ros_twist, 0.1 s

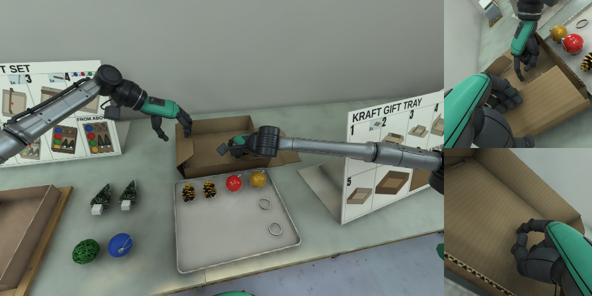R 524 -188 7, 6 1 -100, 100 -1 6, 0, tips 32 78 94, 29 110 121, 5 41 64, -10 38 59, -22 38 54. L 580 7 104, 0 -15 -99, 3 99 -15, 47, tips 15 -16 124, 21 -78 125, 4 -78 126, -13 -78 122, -27 -80 110. Base. Head -14 38. Camera 141 -20 483, 67 -19 -72, -24 -97 3

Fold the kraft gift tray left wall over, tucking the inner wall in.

right_twist: {linear: {x: 0.000, y: 0.000, z: 0.000}, angular: {x: 0.00, y: 0.00, z: 0.00}}
right_gripper: {position: 0.000}
right_thumb: {thumb_x: 0.000, thumb_y: 0.000, thumb_z: 0.000}
right_index: {index_x: 0.000, index_y: -0.010, index_z: 0.010}
right_middle: {middle_x: 0.000, middle_y: 0.000, middle_z: 0.000}
right_ring: {ring_x: 0.000, ring_y: 0.000, ring_z: 0.000}
right_little: {little_x: 0.000, little_y: 0.000, little_z: 0.000}
left_twist: {linear: {x: 0.006, y: -0.024, z: -0.009}, angular: {x: -0.10, y: 0.02, z: 0.00}}
left_gripper: {position: 0.049}
left_thumb: {thumb_x: 0.000, thumb_y: 0.000, thumb_z: 0.000}
left_index: {index_x: 0.001, index_y: -0.010, index_z: -0.001}
left_middle: {middle_x: 0.000, middle_y: -0.012, middle_z: -0.010}
left_ring: {ring_x: 0.000, ring_y: 0.000, ring_z: 0.000}
left_little: {little_x: -0.001, little_y: -0.010, little_z: 0.000}
cmd_vel: {linear: {x: 0.000, y: 0.000}, angular: {z: 0.00}}
head: {pan: 0.00, tilt: 0.00}
